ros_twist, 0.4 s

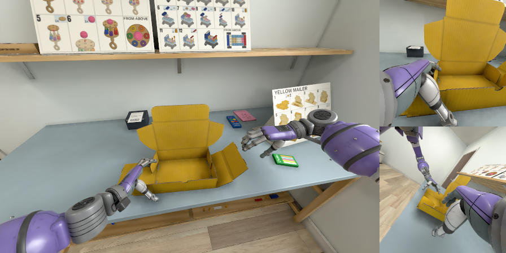R 502 -289 123, 5 47 -88, 8 88 47, 74, tips 15 5 125, 21 96 127, 4 93 125, -12 93 121. L 484 94 34, 28 -63 -72, -96 -15 -24, 96, tips 15 23 117, 24 -116 118, 2 -124 116, -12 -113 118. Base. Head -6 35. Camera 193 -9 479, 81 -8 -58, -10 -100 0

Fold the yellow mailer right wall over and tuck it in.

right_twist: {linear: {x: -0.009, y: -0.028, z: -0.014}, angular: {x: 0.04, y: 0.01, z: 0.00}}
right_gripper: {position: 0.063}
right_thumb: {thumb_x: 0.000, thumb_y: 0.017, thumb_z: -0.001}
right_index: {index_x: 0.000, index_y: -0.025, index_z: 0.001}
right_middle: {middle_x: 0.000, middle_y: -0.017, middle_z: 0.000}
right_ring: {ring_x: 0.000, ring_y: -0.015, ring_z: 0.000}
left_twist: {linear: {x: 0.000, y: 0.000, z: 0.000}, angular: {x: 0.00, y: 0.00, z: 0.00}}
left_gripper: {position: 0.096}
left_thumb: {thumb_x: 0.000, thumb_y: 0.000, thumb_z: 0.000}
left_index: {index_x: 0.000, index_y: 0.000, index_z: 0.000}
left_middle: {middle_x: 0.000, middle_y: 0.000, middle_z: 0.000}
left_ring: {ring_x: 0.000, ring_y: 0.000, ring_z: 0.000}
cmd_vel: {linear: {x: 0.000, y: 0.000}, angular: {z: 0.000}}
head: {pan: 0.00, tilt: 0.00}
